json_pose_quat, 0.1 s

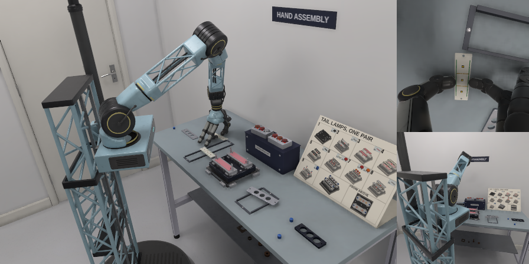R 495 466 3, 0 1 -100, -80 -60 -1, 25, tips 0 -27 158, 30 123 159, 0 22 160, -30 121 160. Base. Camera 405 -1268 936, -1 89 -46, 99 -4 -10
{"arm": {"position": [0.495, 0.466, 0.003], "rotation": [0.004, -0.894, 0.448, 0.001], "gripper": 0.025, "thumb": [0.000, -0.027, 0.158], "index": [0.030, 0.123, 0.159], "middle": [0.000, 0.022, 0.160], "ring": [-0.030, 0.121, 0.160]}, "base": [0.000, 0.000, 0.000]}

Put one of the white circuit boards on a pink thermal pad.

{"arm": {"position": [0.495, 0.466, 0.004], "gripper": 0.010, "thumb": [0.000, -0.024, 0.157], "index": [0.030, 0.116, 0.165], "middle": [0.000, 0.017, 0.159], "ring": [-0.030, 0.115, 0.165]}}
